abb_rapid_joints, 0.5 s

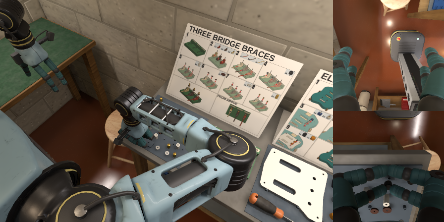R joints 77 36 -100 118 72 -79 -5, 356 -78 874, 0 0 -100, 0 100 0, 0, tips 19 -6 107, 19 6 107, -19 9 109, -19 -10 109. L joints -7 126 13 140 -62 66 -39, 319 251 1047, 0 0 -100, 0 -100 0, 112, tips 19 66 131, 19 -66 131, -19 -66 131, -19 66 131. Torso joints 729. Base. Camera 93 -344 1553, 51 29 -81, 52 -86 2
T_ROB_R: MoveAbsJ [77.0,35.6,-100.4,118.1,72.1,-79.5,-4.9], vmax, fine, tool0;
T_ROB_R: g_MoveTo 0.0;
T_ROB_R: Set_thumb [18.6,-6.0,107.2];
T_ROB_R: Set_index [18.6,5.7,107.1];
T_ROB_R: Set_middle [-18.6,9.4,109.0];
T_ROB_R: Set_ring [-18.6,-10.3,109.1];
T_ROB_L: MoveAbsJ [-6.9,126.4,13.1,140.3,-62.0,65.7,-39.3], vmax, fine, tool0;
T_ROB_L: g_MoveTo 111.7;
T_ROB_L: Set_thumb [18.6,66.1,131.0];
T_ROB_L: Set_index [18.6,-66.1,131.0];
T_ROB_L: Set_middle [-18.6,-66.1,131.0];
T_ROB_L: Set_ring [-18.6,66.1,131.0];
Set_torso [729.4];
Set_base [0.0,0.0,0.0];

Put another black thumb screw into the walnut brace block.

T_ROB_R: MoveAbsJ [82.8,56.9,-97.5,121.0,79.7,-80.4,-41.2], vmax, fine, tool0;
T_ROB_R: Set_thumb [18.6,-3.4,105.8];
T_ROB_R: Set_index [18.6,0.9,103.5];
T_ROB_R: Set_middle [-18.6,1.3,103.0];
T_ROB_R: Set_ring [-18.6,-2.2,103.0];
Set_base [0.0,-0.1,0.0];
